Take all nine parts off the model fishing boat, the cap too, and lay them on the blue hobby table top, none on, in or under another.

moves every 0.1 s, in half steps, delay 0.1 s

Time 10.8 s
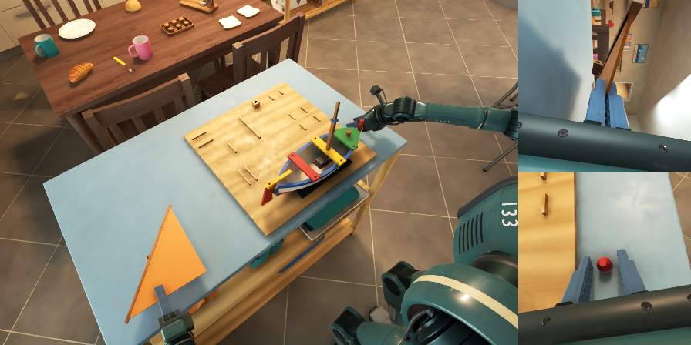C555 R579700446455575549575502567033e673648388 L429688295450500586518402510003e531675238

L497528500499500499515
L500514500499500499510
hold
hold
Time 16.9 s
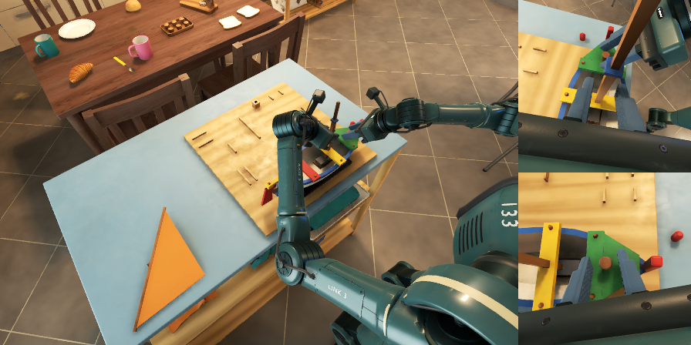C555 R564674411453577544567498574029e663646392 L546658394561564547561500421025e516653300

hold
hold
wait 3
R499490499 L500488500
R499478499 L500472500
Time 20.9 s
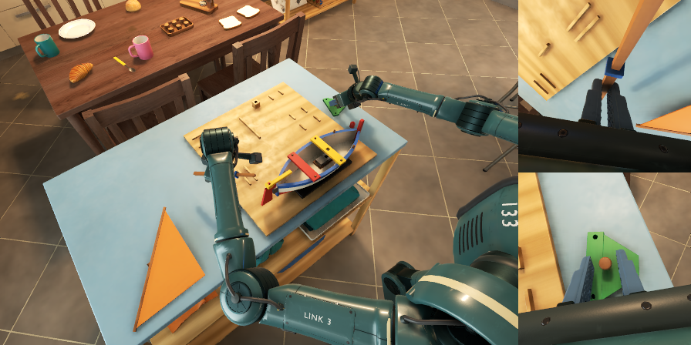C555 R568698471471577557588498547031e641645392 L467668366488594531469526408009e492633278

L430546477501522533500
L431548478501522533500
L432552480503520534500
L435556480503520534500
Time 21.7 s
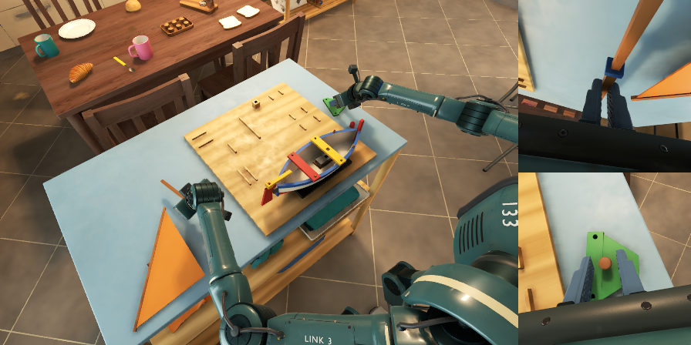C555 R568698471471577557588498547031e641645392 L439690357456580542435504424009e492640266

L493546499
L497530500499500501516
L500514500500500500500
L500504500
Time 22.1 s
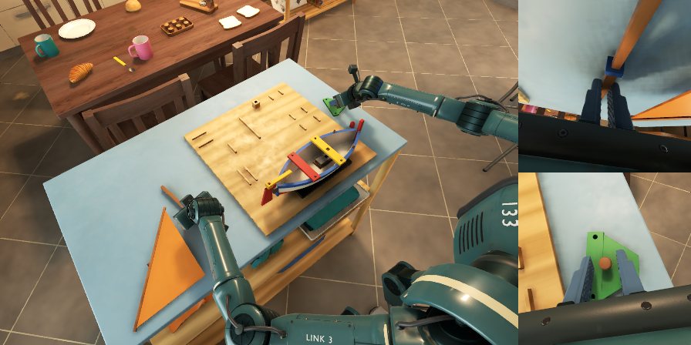C555 R568698471471577557588498547031e641645392 L436700357453577543433501426014e494643266

hold
L500500500
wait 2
R503480494 L507480496499498499500
R504460484 L513460493499496496500
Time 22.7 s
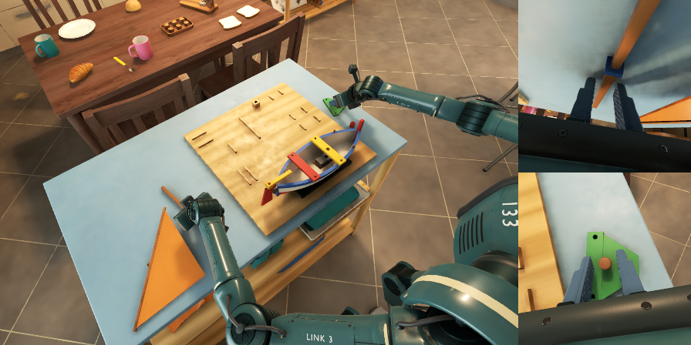C555 R568698471471577557588498547031e641645392 L436701357453577544433501426025e494643266

R500440460500498500500 L520452492500488486500
R491432433500496500516 L530464493499480473513
R484430418500494500500 L535472496499476467500
R481438409500494500500 L537474498499476467500
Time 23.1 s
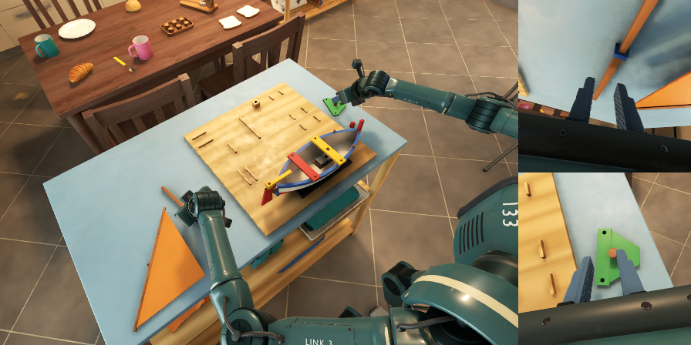C555 R568686464470576557588498548032e649644394 L441693355458582540439507421031e492640264

R481446404499494499500e518494504 L541476496499476467500
R480452399497494500500e510494504 L540476498497474466500
R477456397497494500500 L542478498497474466500
R476464395499494499500 L542478498499476467500
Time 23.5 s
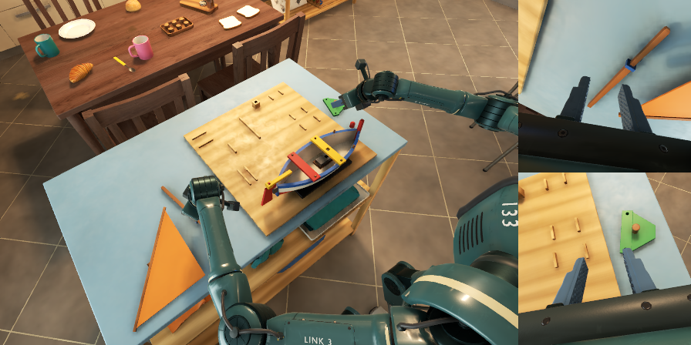C555 R564674445468576556586498552047e654643394 L449687354472590533457519411038e491638267

R476468392 L544476499499476467500
R474474391500496500500 L542476500497476466500
R476482389499494501500 L542478500497476466500e504502516
R476490389497494500500 L544478499497474469500
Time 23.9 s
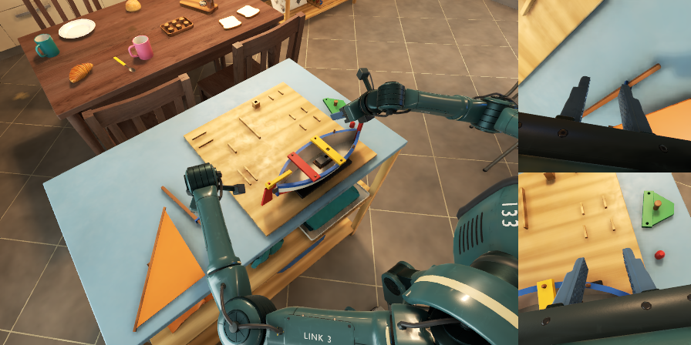C555 R559667423466576555584498554047e650644394 L458682354489595528479526406038e491637269

R476496389499494499500e459494498 L545478500497474469500
R476502392499494499500e456470509 L545476500499476467500
R481508412e460462514 L544476502497476466500
R486510435e469468511 L545478500497476466500
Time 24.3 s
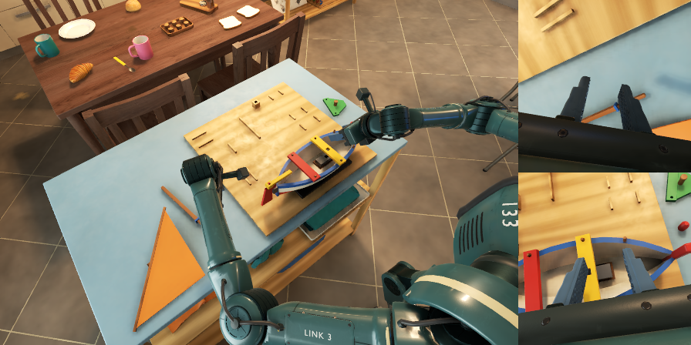C555 R553666400464576554581498558047e642643393 L467677354507596527503527404038e492637271

R493508465e480480505 L544476502499476467500
L544476502499476467500
R499502499 L545476503499474467500
L545476503499474467500
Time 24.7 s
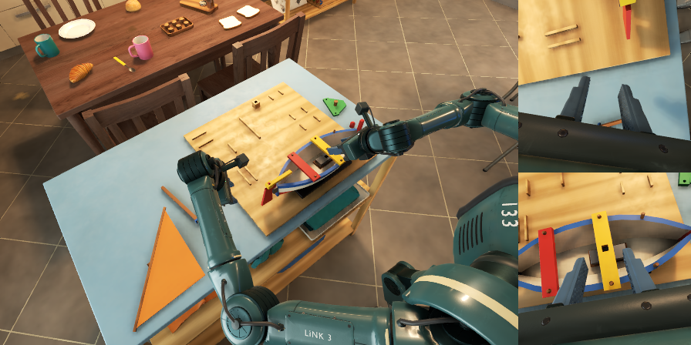C555 R551667391463576553581498558047e638639395 L476672354525593528526522406038e492638272

R500500500 L545476503499476467500
R500500500500498500500 L545476503497476466500
R500500500 L545476503497476466500
L544474505499476467500
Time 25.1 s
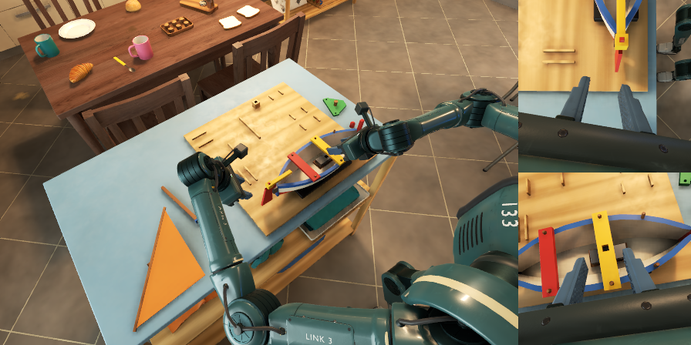C555 R551667391463576553581498559047e638639395 L486667355541585533547512412038e493641271

L540476503500480475500
L535478502499486482500
L523488500499494490500
hold
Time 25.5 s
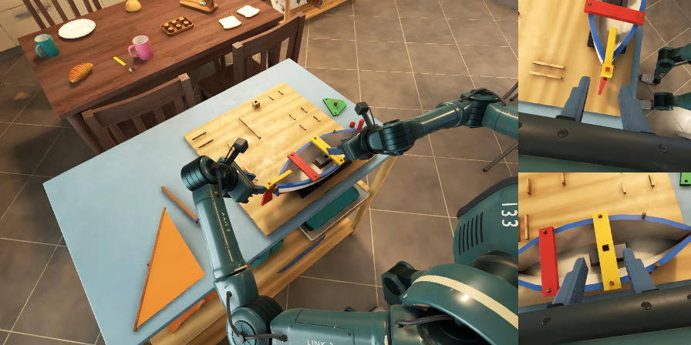C555 R551667391463576553581498559047e638639395 L494662356551577539560501420038e494643268

hold
hold
hold
R491514511500502500500 L515522516
R483528522 L529542527503498500500
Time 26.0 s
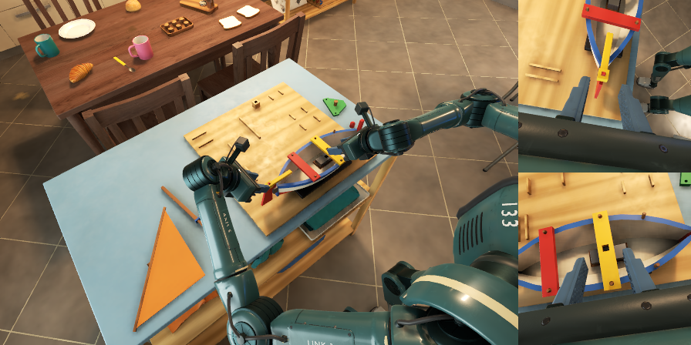C555 R551667391463576553581498559047e638639395 L495662356552576539561500420038e494644268

R481536527 L532546527
R484532524 L522532517501500501462
R489526517 L513518510
R491518511
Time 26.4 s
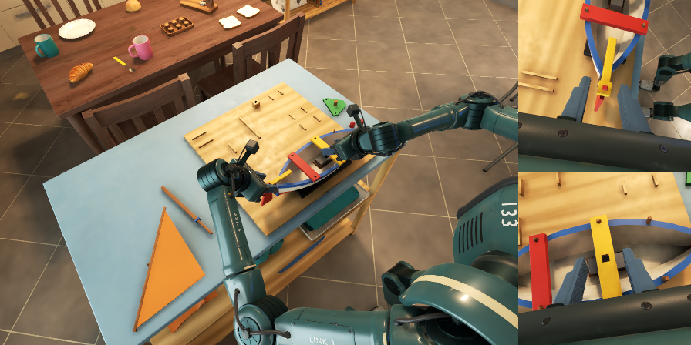C555 R548673396464576553581498558047e637640394 L501670360551576540561501421032e497648270

hold
R499502501
hold
R501500501500500500460
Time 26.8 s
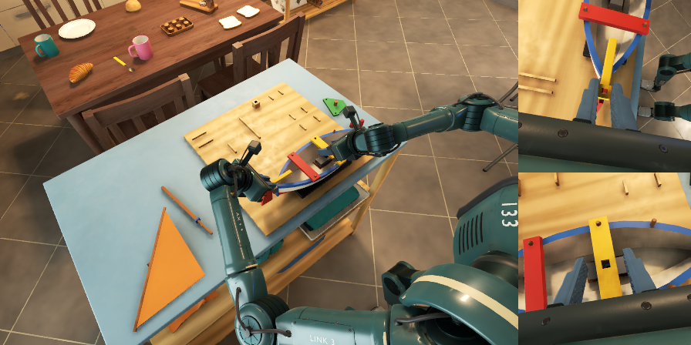C555 R546676398463576553581498558047e637641393 L502671361551576540561501421017e497648270

R500502500500500500460
R500502500500500500460
R500500500500500500466
hold
